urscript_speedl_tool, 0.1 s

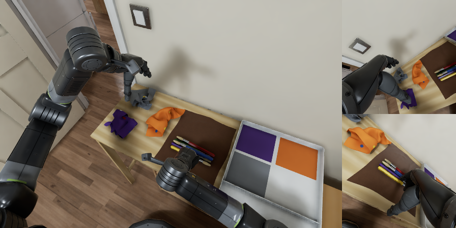R 11 719 270, 1 100 1, 47 -1 88, 66, tips 15 -9 124, 15 100 126, 6 44 74, -10 40 66, -22 39 59. L -128 429 427, 0 100 0, -47 0 -88, 96, tips 15 12 123, 21 -106 124, 4 -106 125, -13 -107 122, -28 -104 102. Base. Camera 1613, -4 81 58, 100 5 0

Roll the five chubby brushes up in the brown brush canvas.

speedl(in_tool([0.003, -0.009, 0.062, -0.07, 0.01, 0.00]), a=5) # right
rq_move(120) # right
set_thumb([0.000, 0.036, 0.001]) # right
set_index([0.000, -0.013, 0.003]) # right
set_middle([0.000, 0.000, 0.000]) # right
set_ring([0.000, 0.000, 0.000]) # right
set_little([0.000, 0.000, 0.000]) # right
speedl(in_tool([0.000, 0.000, 0.000, 0.00, 0.00, 0.00]), a=5) # left
rq_move(0) # left
set_thumb([0.000, 0.000, 0.000]) # left
set_index([0.000, 0.000, 0.000]) # left
set_middle([0.000, 0.000, 0.000]) # left
set_ring([0.000, 0.000, 0.000]) # left
set_little([0.000, 0.000, 0.000]) # left
set_base([0.000, 0.000, 0.00])
